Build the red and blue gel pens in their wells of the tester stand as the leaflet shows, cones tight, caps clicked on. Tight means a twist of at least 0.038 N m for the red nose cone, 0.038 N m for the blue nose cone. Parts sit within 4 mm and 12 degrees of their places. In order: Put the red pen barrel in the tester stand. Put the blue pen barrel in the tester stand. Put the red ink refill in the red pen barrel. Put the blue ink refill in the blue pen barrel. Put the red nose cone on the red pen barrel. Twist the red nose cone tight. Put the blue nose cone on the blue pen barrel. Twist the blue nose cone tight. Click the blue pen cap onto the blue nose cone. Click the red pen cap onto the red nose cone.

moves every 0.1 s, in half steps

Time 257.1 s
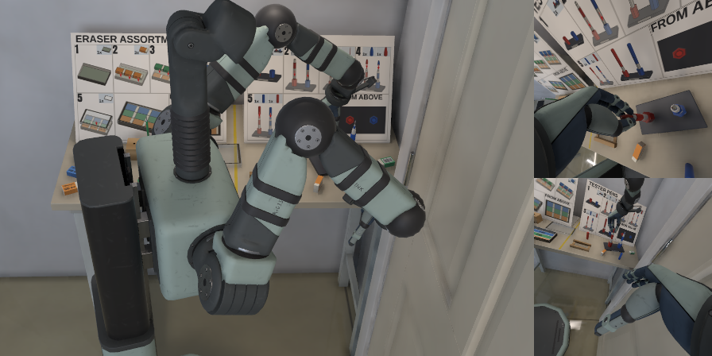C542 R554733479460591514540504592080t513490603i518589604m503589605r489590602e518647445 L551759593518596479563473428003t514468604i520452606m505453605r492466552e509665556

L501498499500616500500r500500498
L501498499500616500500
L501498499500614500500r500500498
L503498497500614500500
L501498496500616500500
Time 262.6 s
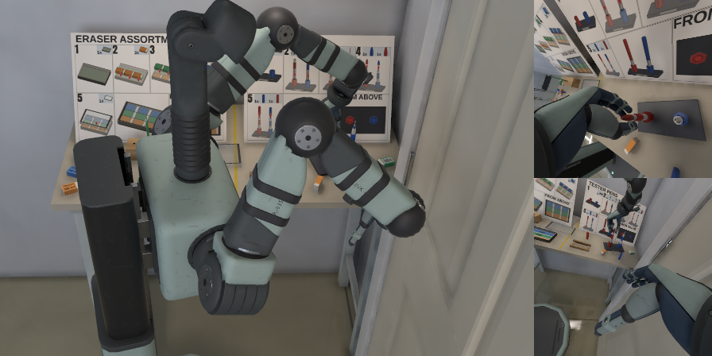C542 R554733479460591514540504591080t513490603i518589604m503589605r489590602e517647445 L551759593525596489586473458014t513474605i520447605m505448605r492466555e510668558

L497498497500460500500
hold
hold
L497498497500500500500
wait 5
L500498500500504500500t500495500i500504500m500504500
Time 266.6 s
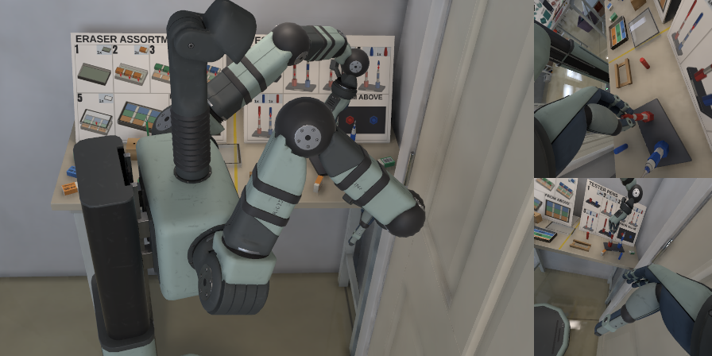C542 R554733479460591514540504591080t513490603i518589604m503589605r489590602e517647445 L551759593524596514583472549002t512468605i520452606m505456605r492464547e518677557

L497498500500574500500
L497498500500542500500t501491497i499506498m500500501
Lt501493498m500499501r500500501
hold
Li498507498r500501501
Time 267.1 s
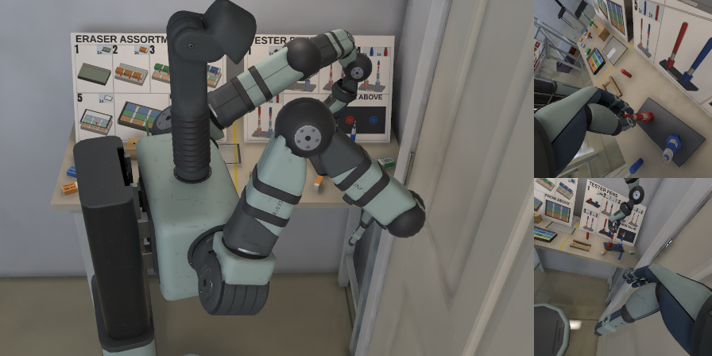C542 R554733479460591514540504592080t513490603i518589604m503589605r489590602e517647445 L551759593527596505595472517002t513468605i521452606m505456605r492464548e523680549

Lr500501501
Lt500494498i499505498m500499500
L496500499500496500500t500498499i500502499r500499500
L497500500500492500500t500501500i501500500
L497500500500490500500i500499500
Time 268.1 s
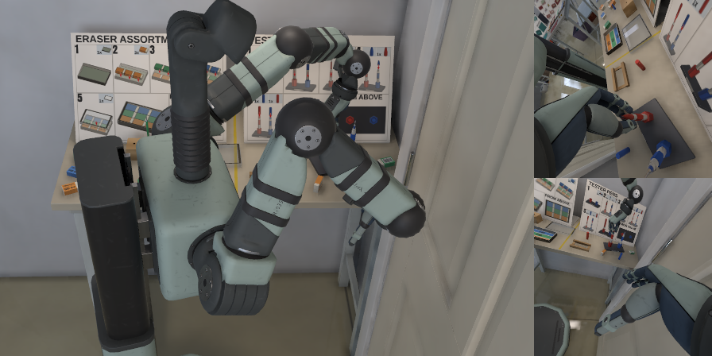C542 R554733479460591514540504592080t513490603i518589604m503589605r489590602e517647445 L551760593522596517577472557011t513473605i521447606m505451605r492464549e517677559

L500498494500388500500i499499500m500495500r500502505
L501498496500388500500i499502500m500499500r500501504
L501498496500388500500r500501503
L501498496500388500500
L503496497500388500500e457470516
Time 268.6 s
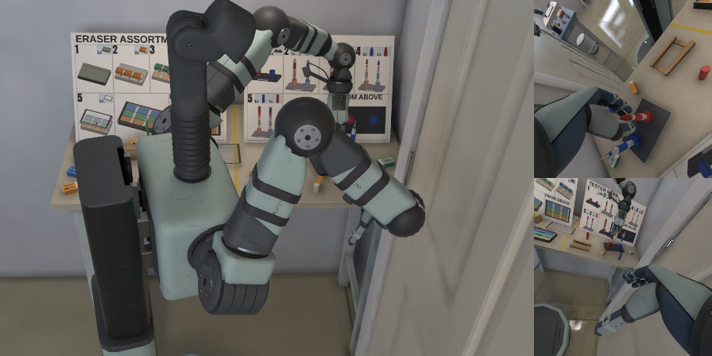C542 R554733479460591514540504592080t513490603i518589604m503589605r489590602e517647445 L550760593496596528489472595014t513474604i520447606m505447605r492466555e505671568

L504496499500388500500
L501496499501388499500
L500498500501388499500
L500498500500388500500
L501498501500388500500
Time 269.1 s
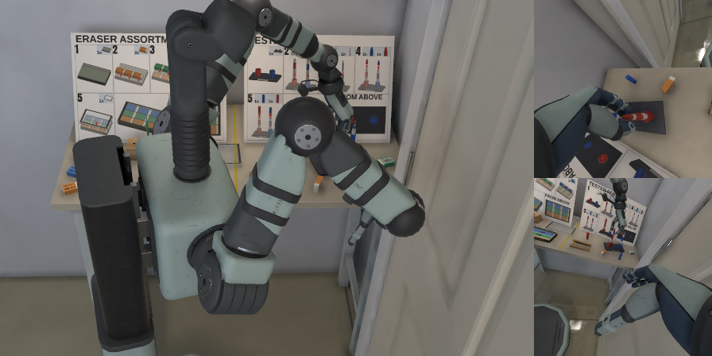C542 R554733479460591514540504592080t513490603i518589604m503589605r489590602e518647445 L551760593474596511412472538014t513474604i520447606m505447605r492466555e496663568

L500496503501388499500
L499496501501388499500
L497498500500388500500
L497498500500388500500
L497498500500386500500
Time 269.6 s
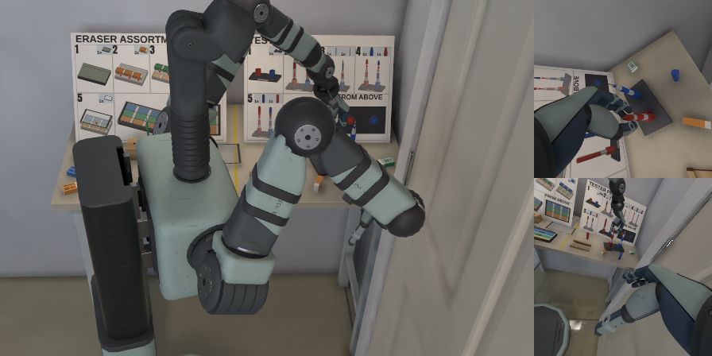C542 R554733479460591514540504592080t513490603i518589604m503589605r489590602e518647445 L551759593478596483423472443014t513474604i520447606m505447605r492466555e496658561

L497498500500390500500
L497498500501406499500
L497498500501426499500
L496498499500458500500
L496498499500486500500
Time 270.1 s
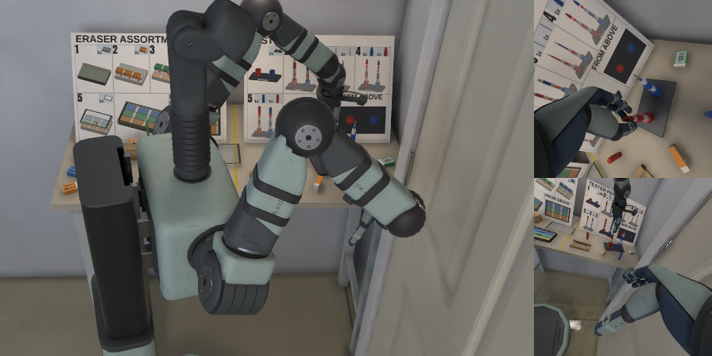C542 R554733479460591514540504592080t513490603i518589604m503589605r489590602e518647445 L551759593495596473483473405014t513474604i520447606m505447605r492466555e501658555

hold
L499498499
hold
hold
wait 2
L497498497500504500500t500498501i500504500m500503501
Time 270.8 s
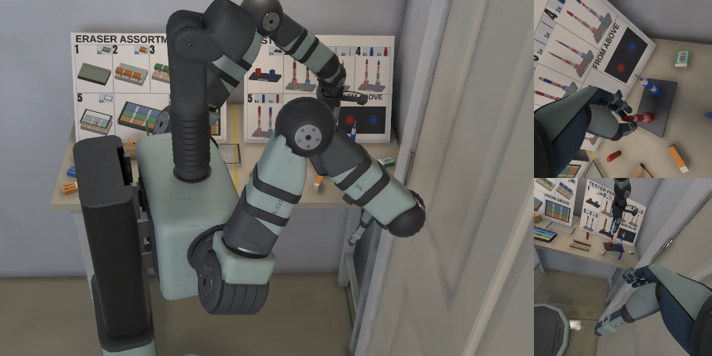C542 R554733479460591514540504592080t513490603i518589604m503589605r489590602e518647445 L551759593496596473483473405014t513474604i520447606m505447605r492466555e501658555

L497498497500506500500t500497501i500506500m500504501
L499498499500508500500t500496500i500506500m500505500
L500500497500512500500t500494500i500506500m500506500
L500500497500528500500t500499499i500502499m500506499
L500500497500548500500
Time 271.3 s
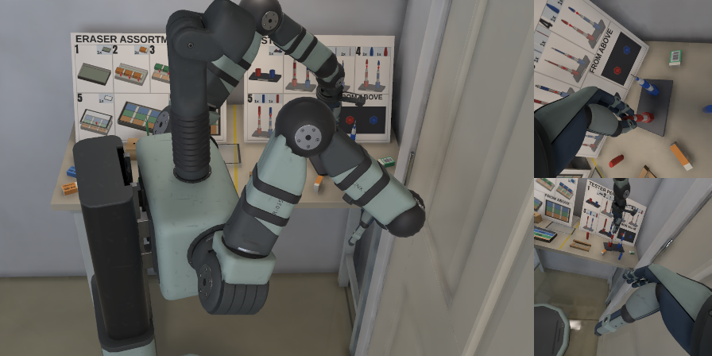C542 R554733479460591514540504592080t513490603i518589604m503589605r489590602e518647445 L551759593492596474471473408005t512471605i520453606m505453606r492466555e500658556

L500498497500570500500t501493498i499504498m500502498
L501498496500586500500t501488497i499507498m500502498r500500498
L501498496499592499500t500489497
L500498494499594499500t499491497r500500498
L500498494500594500500r500500498
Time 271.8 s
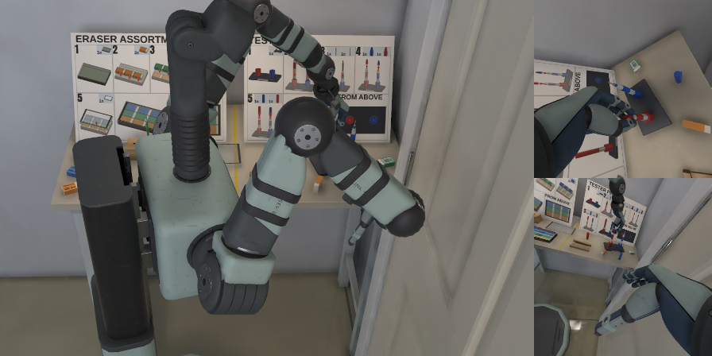C542 R554733479460591514540504592080t513490603i518589604m503589605r489590602e518647445 L551759593476596486416472454003t514469604i521454606m505455605r492466553e495658562

L500498494501594499500t499492498m500503499r500500498
L500498494501592499500
L499496493500592500500r500500498
L499496493500594500500
L499498493500594500500
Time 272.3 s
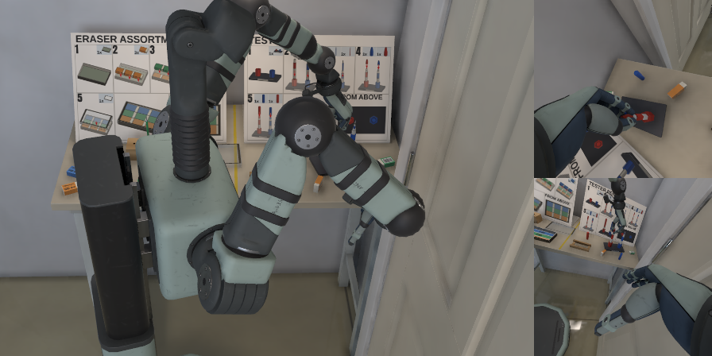C542 R554733479460591513540504592080t513490603i518589604m503589605r489590602e518647445 L551759593475596510410473534001t515468605i521454606m505457604r492466550e495662567

L497498494500592500500m500500499r500499498
L497498494500590500500
L497498494500578500500
L497498494500560500500t498491496r500499499
L497498497500534500500t498490496i497508497m501500500
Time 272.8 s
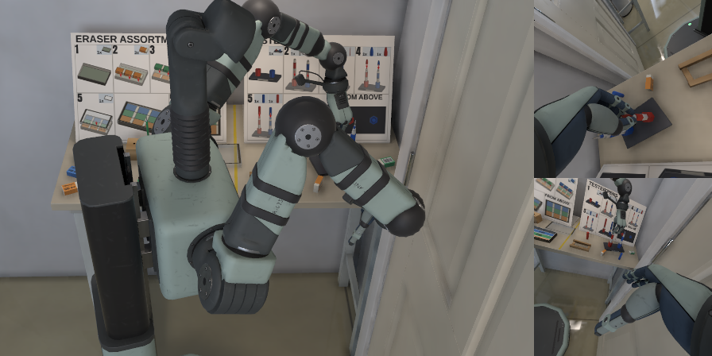C542 R554733479460591514540504591080t513490603i518589604m503589605r489590602e518647445 L551760593488596524458473586000t516467604i521453606m504459603r492465548e501668569

L497498497t498492497m501499501
Lt497492497r500499499
Lt497493497
Lt496494498i498508498
Li498507498m500498501
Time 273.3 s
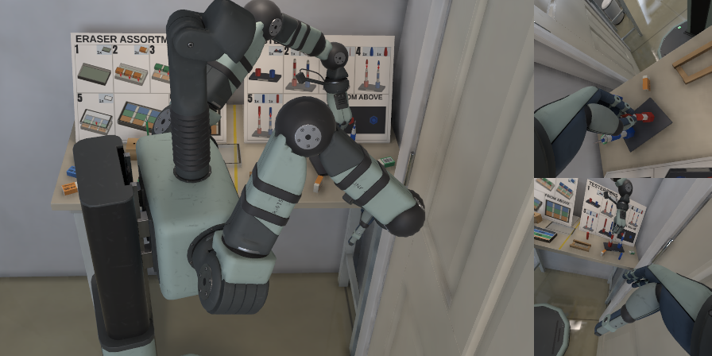C542 R554733479460591514540504591080t513490603i518589604m503589605r489590602e518647445 L551760593489596525462473588000t517467604i521453606m505459603r492463547e502669569

Lt496496499i498506498m500497501r500501501
Lt496501500i499501499m500493502r500502504
Lt496507500i500493500m501488502r500500505
Lt496508500i500491500m501487502r500501507
Lt498507500i500494499m501488502r500501505
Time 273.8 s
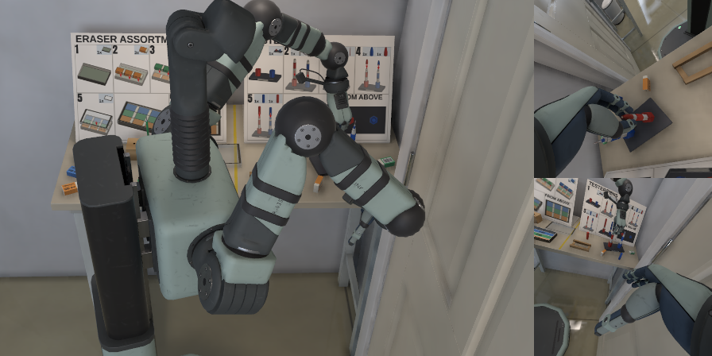C542 R554733479460591514540504592080t513490603i518589604m503589605r489590602e518647445 L551760593489596525462473588012t513472604i521447606m505449605r492465552e502669569

Li499498499m500495501
Lm500499500
hold
hold
hold
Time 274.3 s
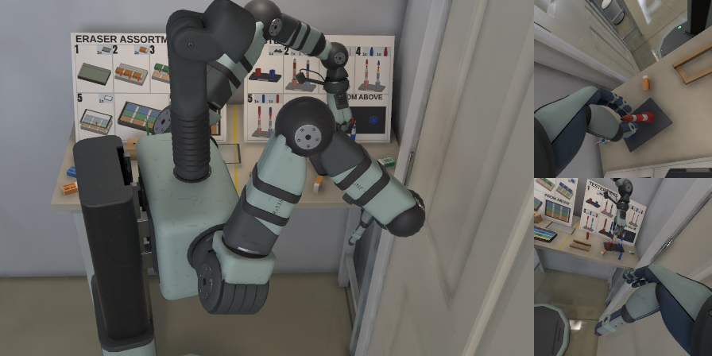C542 R554733479460591514540504592080t513490603i518589604m503589605r489590602e518647445 L551760593489596525462473588019t513476604i520445605m505445605r492466555e502669569

hold
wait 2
L499474499t500502500i500498500m500498500
L493452498
L465452495499498499500i500499500
L432468490497496500500
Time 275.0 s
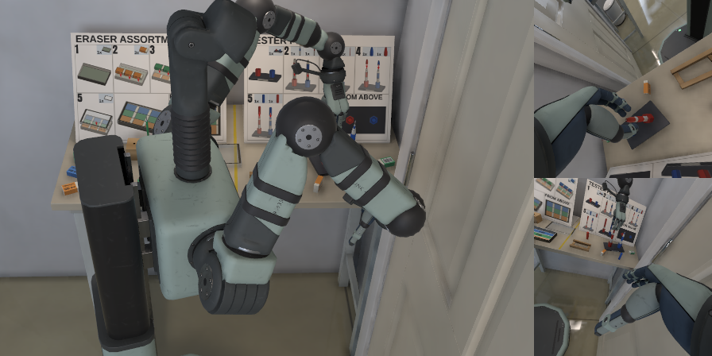C542 R554733479460591514540504592080t513490603i518589604m503589605r489590602e518647445 L546752592489597524461474588022t513478604i520443605m505443605r492466555e498664568

L403488491494494500500
L384504492492494500500
L377514491492494500500e449472496
L377520491493494501500e453478498
L379522489493492501500
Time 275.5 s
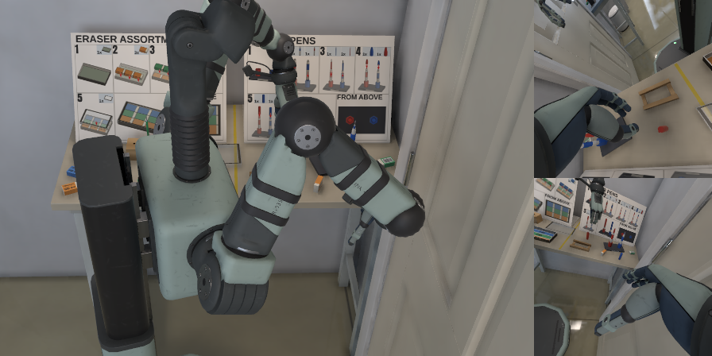C542 R554733479460591514540504592080t513490603i518589604m503589605r489590602e518647445 L515755590488598517455480587022t513478604i520443605m505443605r492466555e484655565

L377520488492492500500
L376516486492494500500e489496500
L373514486492494500500e513504502
L374514488493494501500e505508511
L374514485493492501500e485510522
